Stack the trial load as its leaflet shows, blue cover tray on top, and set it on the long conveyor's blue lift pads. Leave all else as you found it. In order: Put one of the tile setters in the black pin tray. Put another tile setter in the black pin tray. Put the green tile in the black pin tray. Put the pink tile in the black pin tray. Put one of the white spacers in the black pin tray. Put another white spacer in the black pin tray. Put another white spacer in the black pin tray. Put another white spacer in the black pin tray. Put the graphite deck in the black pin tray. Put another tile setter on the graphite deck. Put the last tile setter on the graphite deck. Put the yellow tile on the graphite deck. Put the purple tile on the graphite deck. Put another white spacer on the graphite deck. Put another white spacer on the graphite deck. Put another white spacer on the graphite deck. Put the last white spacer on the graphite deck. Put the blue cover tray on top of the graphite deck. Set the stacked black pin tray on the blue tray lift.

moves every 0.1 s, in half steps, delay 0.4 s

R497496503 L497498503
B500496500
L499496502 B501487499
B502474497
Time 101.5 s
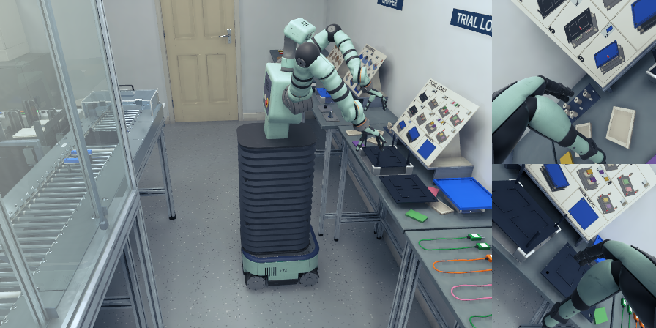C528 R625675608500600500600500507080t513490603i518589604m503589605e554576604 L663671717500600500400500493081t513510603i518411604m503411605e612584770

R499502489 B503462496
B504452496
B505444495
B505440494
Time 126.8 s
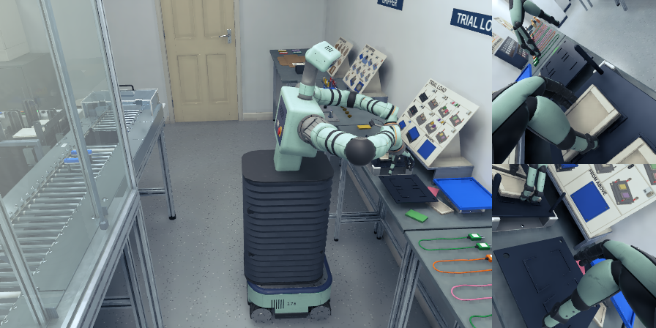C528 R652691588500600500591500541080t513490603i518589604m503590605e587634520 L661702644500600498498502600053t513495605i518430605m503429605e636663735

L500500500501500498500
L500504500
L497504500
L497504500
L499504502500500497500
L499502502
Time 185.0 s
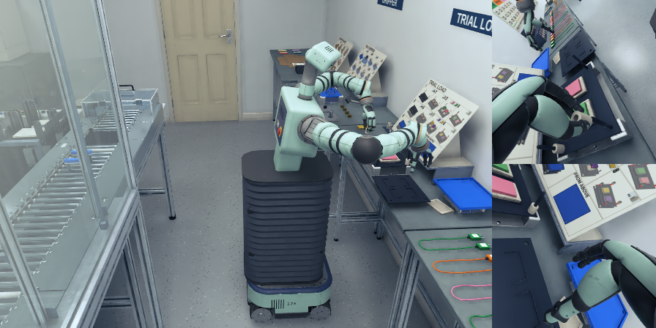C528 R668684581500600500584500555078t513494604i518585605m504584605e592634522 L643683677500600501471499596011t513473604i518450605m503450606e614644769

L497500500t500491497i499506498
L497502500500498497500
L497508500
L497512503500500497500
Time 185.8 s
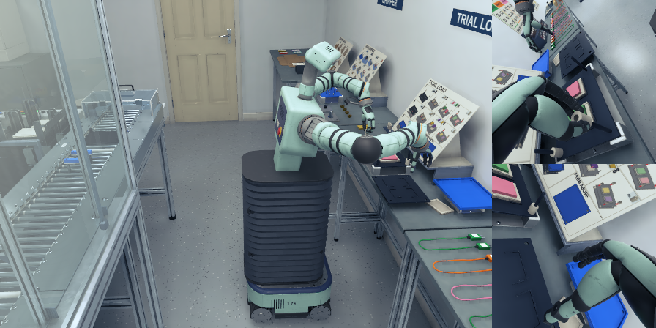C528 R668684581500600500584500555078t513494604i518585605m504584605e592634522 L643684676502600500471501596011t513474604i517450605m503450605e614645769

L499552502
L497546500
L496532502
L497516500
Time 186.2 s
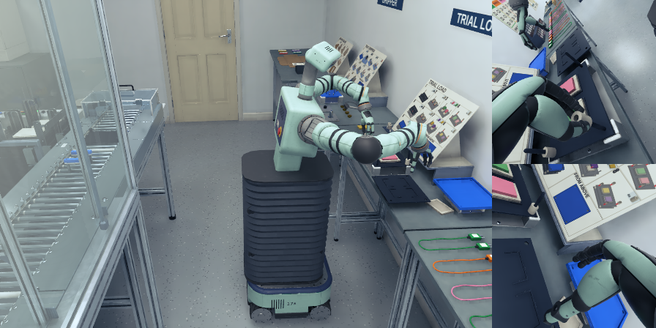C528 R668684581500600500584500555078t513494604i518585605m504584605e592634522 L643691677502600500471501596011t513474604i517450605m503450605e614649769

L497504500
hold
L499498502
hold
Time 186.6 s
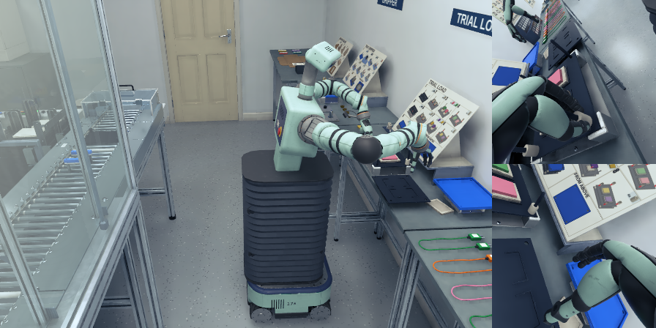C528 R668684581500600500584500555078t513494604i518585605m504584605e592634522 L643701677503600500471501596011t513474604i517450605m503450605e614656769

hold
hold
Lt500495499i500503499m500502499
Lt499500500i500501500m500501500
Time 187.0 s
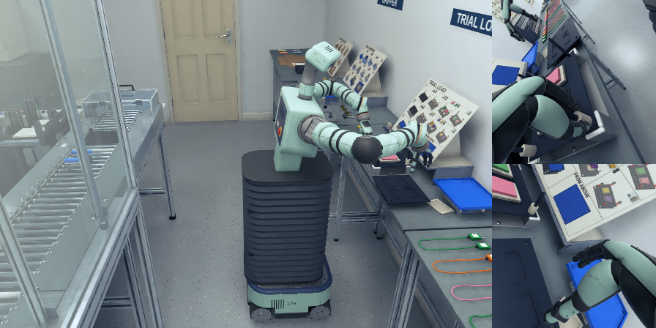C528 R668684581500600500584500555078t513494604i518585605m504584605e592634522 L643702677503600500471501596011t513474604i517450605m503450605e614656769

Lt500501500i500499500m500499500
Lt500501500i500498500m500498500
Lt500502500i500497500m500497500
Lt500503500i500497500m500497500
Lt500507500i500492500m500492500
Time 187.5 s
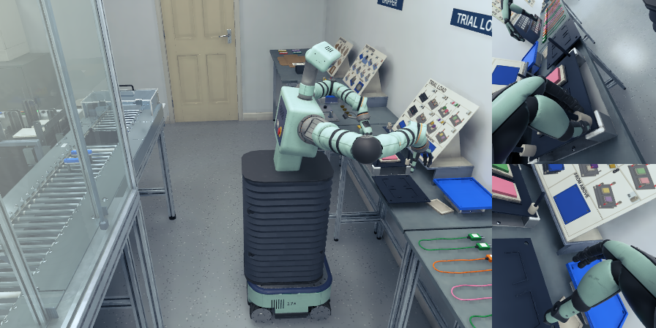C528 R668684581500600500584500555078t513494604i518585605m504584605e592634522 L643702677503600500471501596012t513475605i518450606m503450605e614656769

Lt500504500
Lm500495500
hold
hold
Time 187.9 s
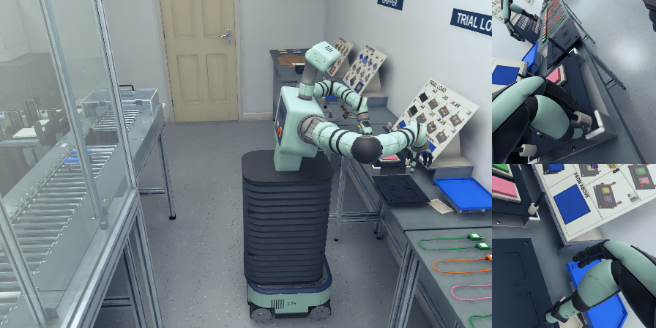C528 R668684581500600500584500555078t513494604i518585605m504584605e592634522 L643702677503600500471501596018t513477605i518447606m503447606e614656769

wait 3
L497492500
L497482500
L499466502
L497448500
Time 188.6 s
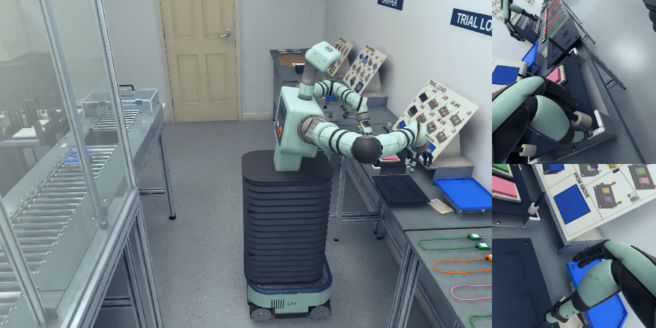C528 R668684581500600500584500555078t513494604i518585605m504584605e592634522 L643702677503600500471501596028t513481605i518440606m503440606e614656769

L497436500
L499428502
L503434508500498500500
L513450522499492502500
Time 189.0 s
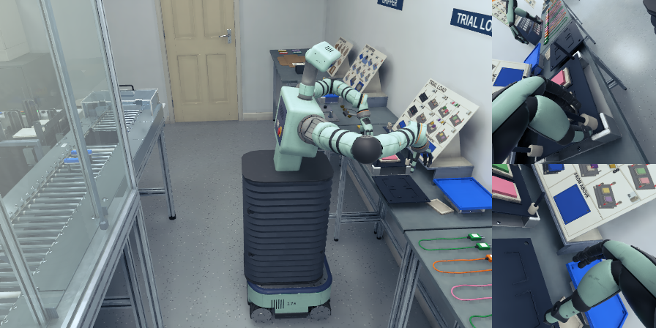C528 R668684581500600500584500555078t513494604i518585605m504584605e592634522 L643697677503600500471501596028t513481605i518440606m503440606e614654769

L527472545499484502500
L545498571500476500500
L556516585500470500500
L562524593500466500500
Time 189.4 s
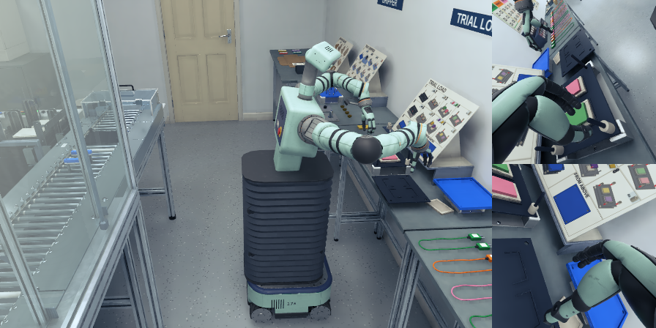C528 R668684581500600500584500555078t513494604i518585605m504584605e592634522 L644683678503600500470501595028t513481605i518440606m503440606e614645769

L563526595500464500500
L563528595500464500500
L565528596500464500500
L565528596503466500500
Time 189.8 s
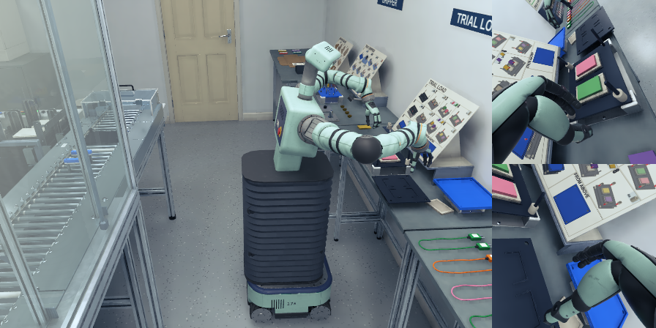C528 R668684581500600500584500555078t513494604i518585605m504584605e592634522 L654684693502600500452501588028t513481605i518440606m503440606e605642775

L564528598503466500500
L563528595500464500500
L563530595500464500500
L563528595501464498500e517514493
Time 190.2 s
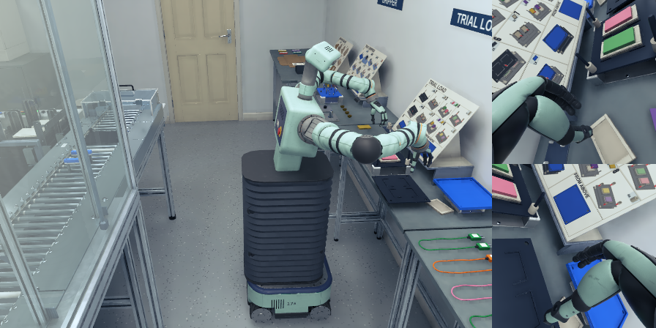C528 R668684581500600500584500555078t513494604i518585605m504584605e592634522 L669690715501600500430501572028t513481605i518440606m503440606e597643779

L563528595501464498500
L565528593501464498500
L563528592503466500500
L559526588503468500500
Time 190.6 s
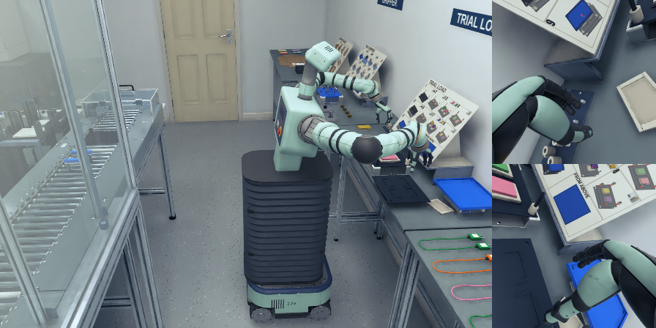C528 R668684581500600500584500555078t513494604i518585605m504584605e592634522 L683697736500600499414500551028t513481605i518440606m503440606e597646779

L549520572501472498500
L533514547501480498500
L517508526503488500500
hold
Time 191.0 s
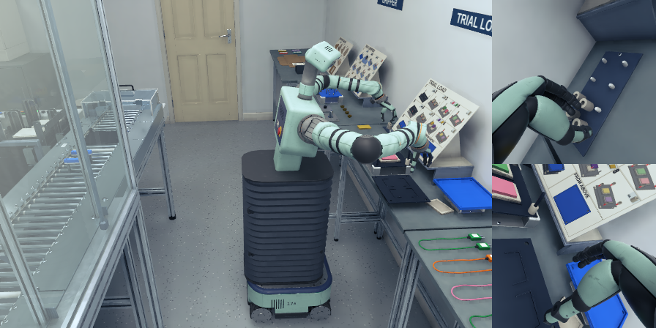C528 R668684581500600500584500555078t513494604i518585605m504584605e592633522 L697704757499600499404499527028t513481605i518440606m503440606e603650776

hold
L498496499
hold
L498500499
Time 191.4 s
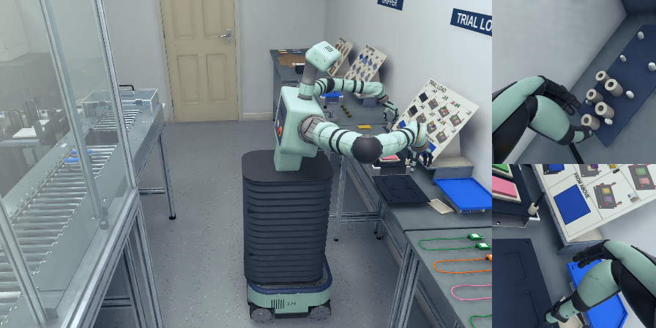C528 R668684581500600500584500555078t513494604i518585605m504584605e592633522 L704707767499600500401499514028t513481605i518440606m503440606e608654773

L498506499500500497500
L498514499
L498520499
L497520500
L498512499
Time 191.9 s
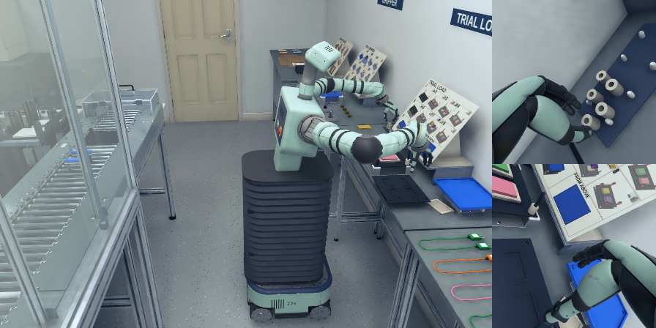C528 R668684581500600500584500555078t513494604i518585605m504584605e592633522 L704707766499600500401499514028t513481605i518440606m503440606e609654772

L497504497
hold
hold
hold
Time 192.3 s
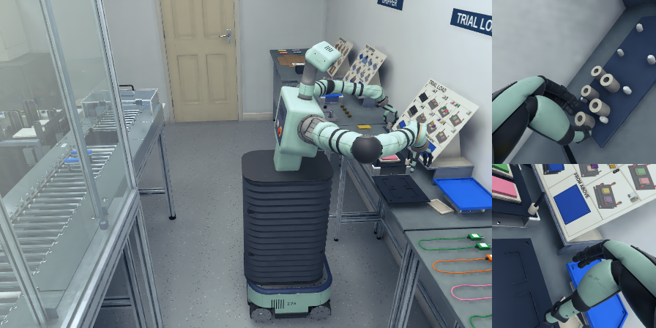C528 R668684581500600500584500555078t513494604i518585605m504584605e592633522 L704712766500600500401500514028t513481605i518440606m503440606e609656772

Lt500493500i500506500m500506500
hold
Lt500493500i500506500m500506500
Lt500494500i500507500m500506500
Lt500495500i500506500m500506500
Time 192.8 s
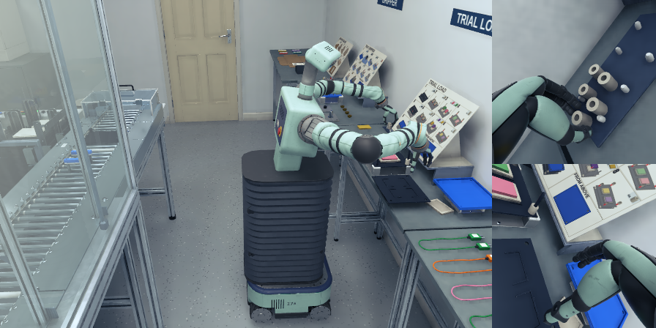C528 R668684581500600500584500555078t513494604i518585605m504584605e592633522 L704713766500600500401500514028t513481605i518440606m503440606e609657772

Lt500500499i500502500m500506500
Lt500495498i500504498m501502498
Lt501489497i500506498m501502498
Lt501483495i500509497m501503498
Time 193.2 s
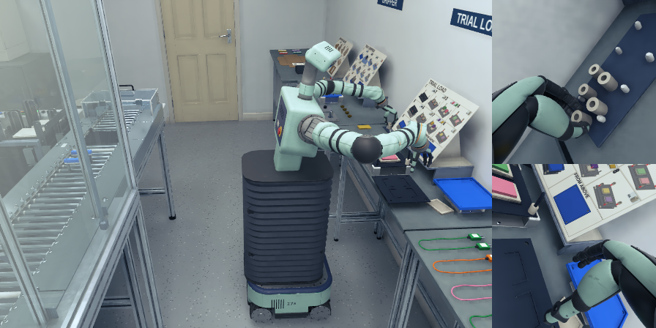C528 R668684581500600500584500555078t513494604i518585605m504584605e592633522 L704713766500600500401500514015t513474605i518446606m503447606e609657772

Lm500504498
L498490499i499509497m500506498
L497480500t502486495
L497464497
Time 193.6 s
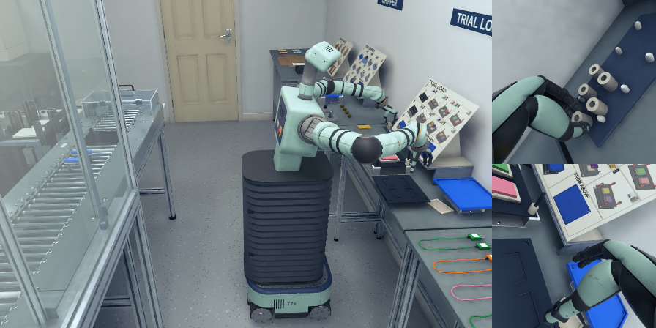C528 R668684581500600500584500555078t513494604i518585605m504584605e592633522 L704713766500600500401500514013t513474605i518449605m503449605e609657772

L495446490500502500500
L485442474
L472450447500504500500
L462462419500506500500e482466511
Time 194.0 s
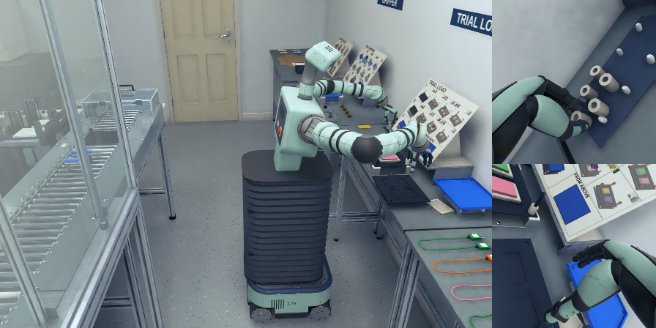C528 R668684581500600500584500555078t513494604i518585605m504584605e592633522 L704711766500600500401500514011t512472604i518450606m503448606e608656772

L453474398500508500500
L450478387499508502500
L447480385499510502500
L448482383499510502500
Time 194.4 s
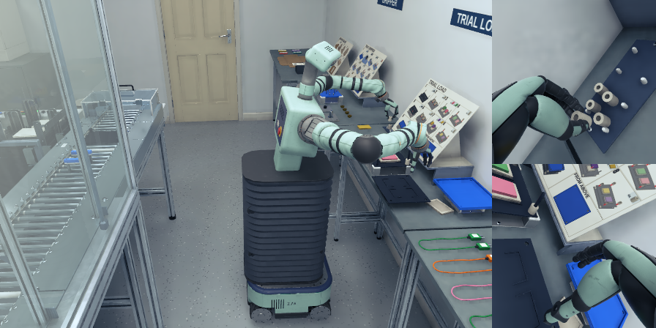C528 R668684581500600500584500555078t513494604i518585605m504584605e592633522 L701700760500600500401500516011t513472604i518449606m503448606e606650775

L447482385499508502500
L447480385499508502500
L447480385499510502500
L448480383497510500500
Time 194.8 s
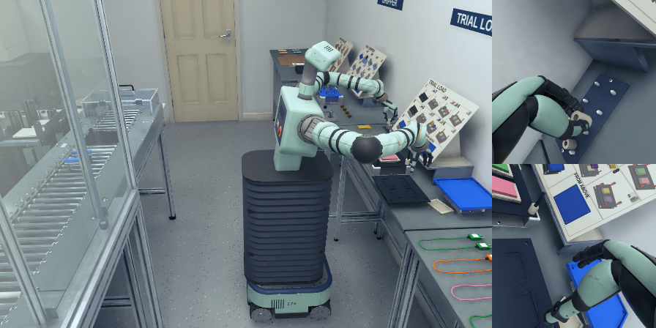C528 R668684581500600500584500555078t513494604i518585605m504584605e592633522 L691696737501600501402500522011t513472604i518449606m503448606e603645776

L447480385497510500500
L447482385499510502500
L448482386500508500500
L448480386500508500500
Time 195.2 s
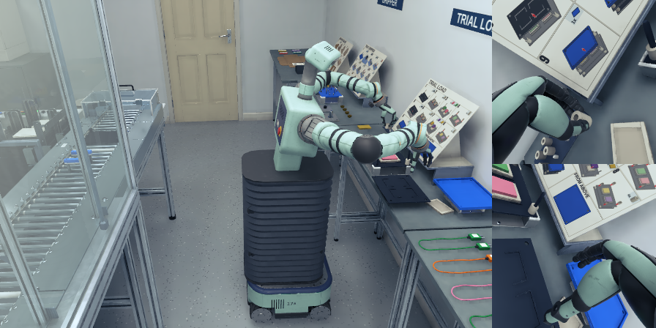C528 R668684581500600500584500555078t513494604i518585605m504584605e592633522 L680692711500600501404500528011t513472604i518449606m503448606e608644773

L447480387499510502500e564484423
L447480387499510502500
L447480387500508500500
L447480387500508500500
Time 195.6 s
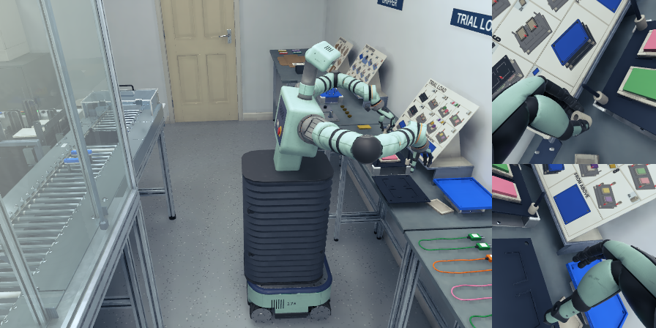C528 R668684581500600500584500555078t513494604i518585605m504584605e592633522 L669688686501600500406501534011t513472604i518449606m503448606e620644764

L447480387497510500500
L450482396497508500500
L454490407500508500500
L464496429
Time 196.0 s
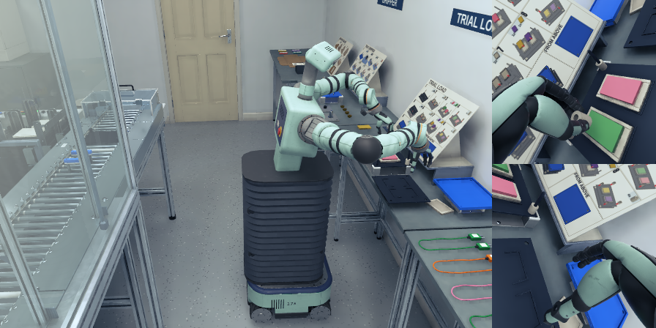C528 R668684581500600500584500555078t513494604i518585605m504584605e592634522 L657685660500600501408500540011t513472604i518449606m503448606e634639744

L479502458497504500500
L489502482t503487496m500507497
hold
hold
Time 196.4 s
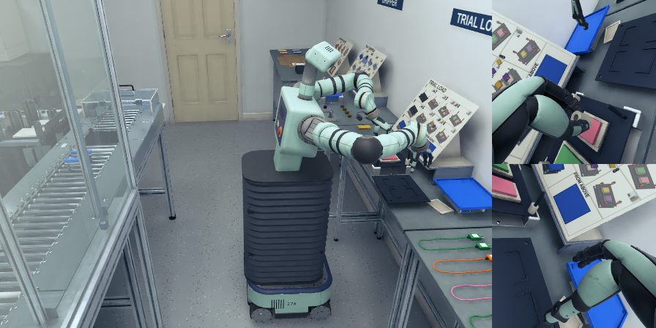C528 R668684581500600500584500555078t513494604i518585605m504584605e592633522 L647682636500600501411500546011t513472604i518449606m503448606e641634720

hold
hold
hold
L497498503
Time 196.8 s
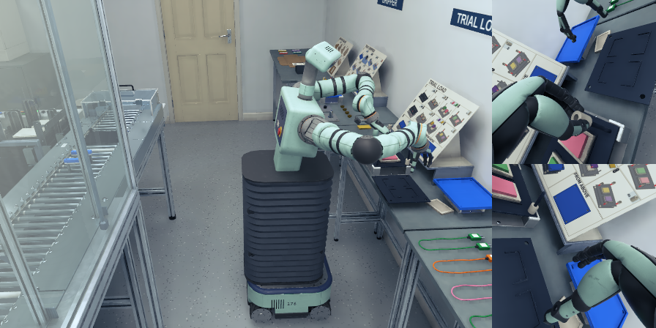C528 R668684581500600500584500555078t513494604i518585605m504584605e592634522 L644683630500600500412500547011t514472604i518449606m503449606e641634714

L499498504
Lt500486496m501505498
hold
hold
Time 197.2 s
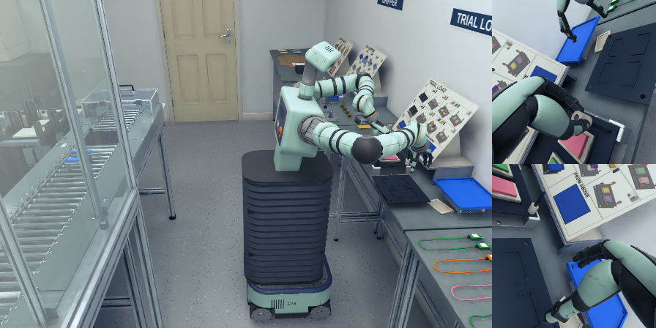C528 R668684581500600500584500555078t513494604i518585605m504584605e592634522 L644683630500600500412500548010t514472604i518449606m503449605e641634714

L496500502
L496502502500500497500
L497506503
L499512502498500499500
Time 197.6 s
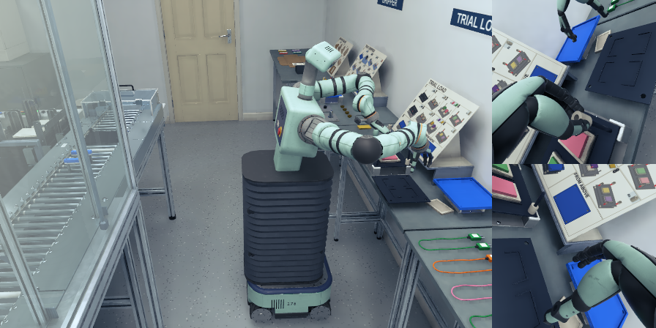C528 R668684581500600500584500555078t513494604i518585605m504584605e592634522 L644683630500600500412500548011t514472605i518450605m503449606e641634715

L499518502498500499500
L497526503
L496538502
L496548502
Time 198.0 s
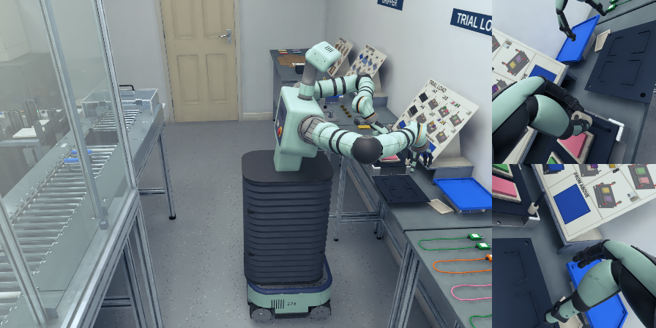C528 R668684581500600500584500555078t513494604i518585605m504584605e592634522 L644684630501600500412501548011t513472605i518450605m504449606e641634714

L497552503e503550500
L499546502
L499532502
L497516503
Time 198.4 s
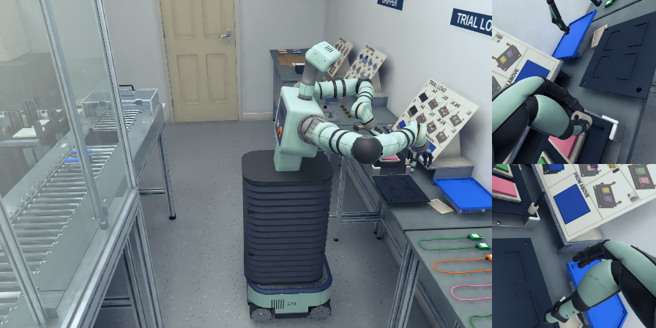C528 R668684581500600500584500555078t513494604i518585605m504584605e592634522 L644692630502600499412502548011t513472605i518450605m504449606e642639714

L497506503
hold
hold
R494506492503506500500t500503500i500497500m500498500 Lt500489497i500506498m500504498
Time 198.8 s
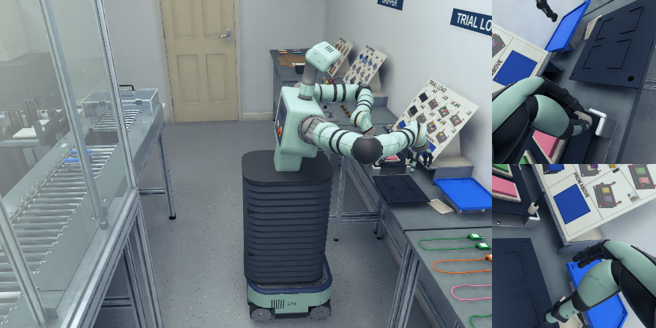C528 R668684581500600500584500555078t513494604i518585605m504584605e592634522 L644701630502600499412502548011t513472605i518450605m504449606e642648714

R487516481506514502500t500503501i500498501m500499500 Lt500496499i500502499m500502499
R478530465510526504500t500508501i500495501m500498500 Lt500501500i500499500m500499500
R472544449515536505500t500501500i500499500m500501500 L497494500t500501500i500499500m500499500
R466554439516544506500t500505500i500497500m500498500 L496486499500498500500t500502500i500498500m500498500
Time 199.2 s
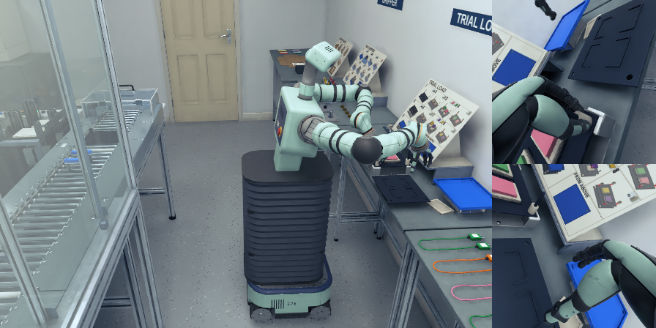C528 R668684581500600500584500554078t513494604i518585605m504584605e592634522 L644702630502600499412502548011t513472605i518450605m504449606e642649714

R464558434518546507500t500510501i500494501m500496500 L494474495498494499500t500502500i500498500m500498500
R464556437516544506500t500498500i500501500m500500499 L490458484496484502500t500505500i500494500m500494500
R468550443515540505500t500503500i500499500m500498500 L491450471493472502500t500510500i500490500m500490500
R476536458510530504500t500493499i500504499m500501500 L503472463492460503500t500514500i500486500m500486500
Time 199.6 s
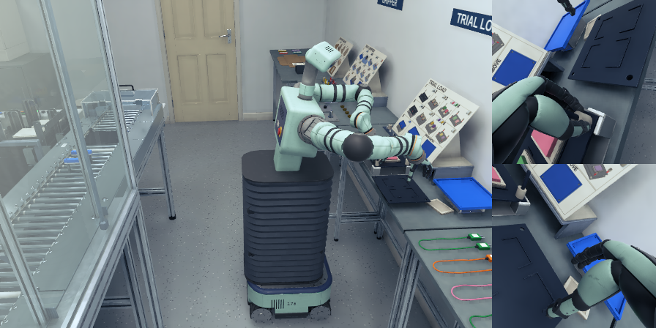C528 R664693572498599510594499534070t513499605i518581606m504583605e584631520 L644702630502600499412502547014t513474605i518448606m503447606e642649714

R485522474506518502500t500499499m500498500 L522506463490452505500t500517500i500483500m500484500
R494510489503508503500t500506500i500497500m500496500 L538540469488452505500t500518499i500482499m500482499
R497500500t500514500i500491501m500494500 L547562477489456504500t500514499i500486499
Rt500496499i500500499m500501500 L539554486492466501500
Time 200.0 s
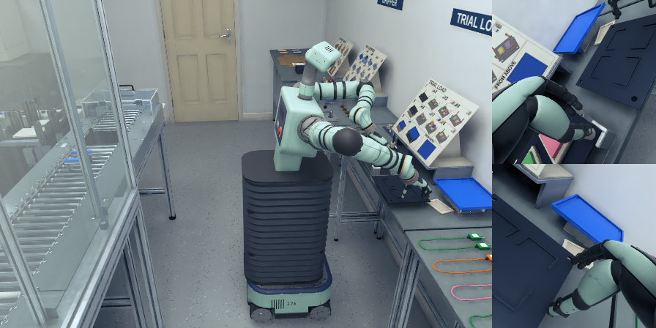C528 R657705559499597523600501503065t513502606i518579606m504581605e576626520 L643693625501600496405502532028t513481605i518441606m503440606e642641708

L523534491494480500500
L511516496496490499500
hold
Ri500501500
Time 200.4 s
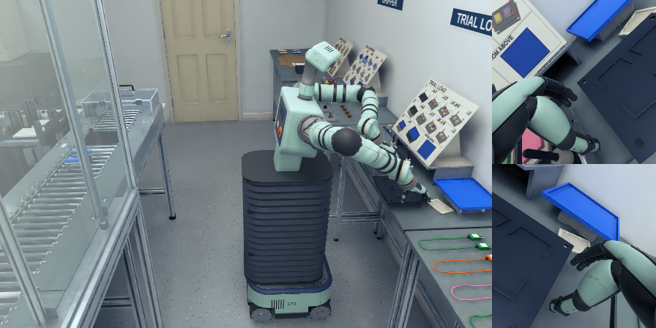C528 R656707556499597525600502497054t513509605i518575607m504577605e575625520 L652703618499599489400499498066t513499605i518421605m503421605e641644696

hold
R499498502 L497498503
R499504502 L497504500
R497512503 L497512500
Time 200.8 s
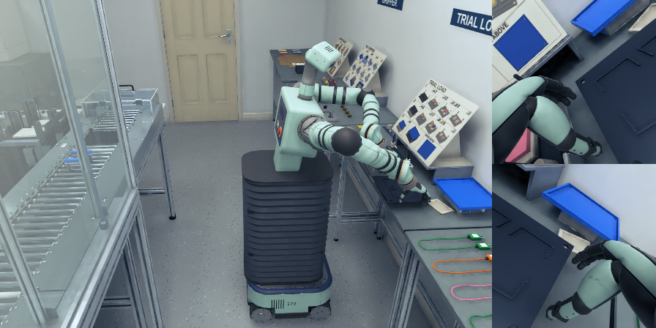C528 R655707556499597525600502497069t513498604i518580605m504580605e575625520 L654707617501599486400499491070t513502604i518419605m503420605e641647693

R497518503 L497518500
R498520506498502499500 L498520499
R496514510 L498514493
R497504516500502500500 L498506490500500500500
R497498516 L496500489500498500500
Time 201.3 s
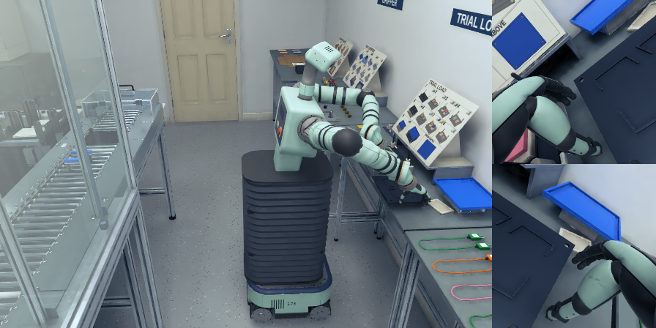C528 R656709556499597525600502497070t513498604i518581605m504580605e576626520 L654709617501599486400499491070t513502604i518419605m503420605e641649693

R497496516500502500500 L498498487
R498496514 L498496490i500500501
Rt504500501
R499492510t506500501 L498492496t506501501
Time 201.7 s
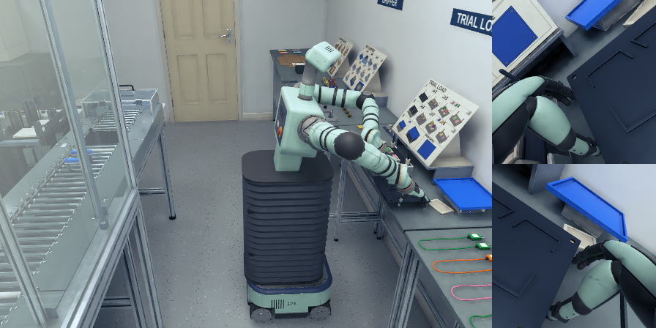C528 R655712558499597525600502496070t513498604i518581605m504580605e577629520 L654712615501599486400499491070t512502604i518419605m503420605e640651691

R498484511t508500501 L498484496t508501501
R499472513t509500501 L500472500t509501501i503501500
R501458517t510500501 L500458506t510500500i503502500
R507444525t511500501i504499501 L507444514499500502500t511500500i504502500
